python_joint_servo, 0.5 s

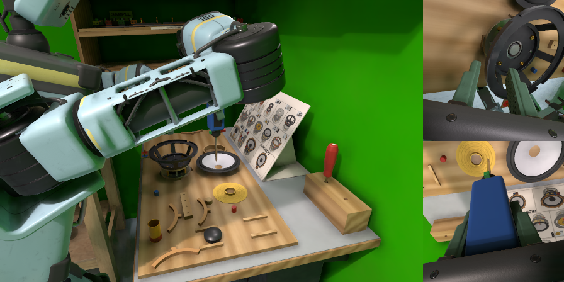R joints 129 26 -91 105 -88 94 -85, 484 -94 276, 27 -8 -96, 29 96 0, 42. L joints 99 50 -80 103 -72 79 28, 455 178 139, -17 -43 -89, -33 -82 47, 34. Torso joints 456. Base. Camera 72 -657 505, 52 75 -42, 81 -58 -3
right.servo_j([2.253, 0.459, -1.593, 1.834, -1.538, 1.639, -1.488])
right.gripper.move(0.042)
left.servo_j([1.730, 0.880, -1.401, 1.794, -1.264, 1.379, 0.482])
left.gripper.move(0.034)
torso.move(0.456)
base.move(0.000, 0.000, 0.000)

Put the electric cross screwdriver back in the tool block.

right.servo_j([2.203, 0.663, -1.616, 1.717, -1.623, 1.603, -1.786])
right.gripper.move(0.032)
left.servo_j([1.889, 0.731, -1.537, 1.933, -1.587, 1.578, 0.816])
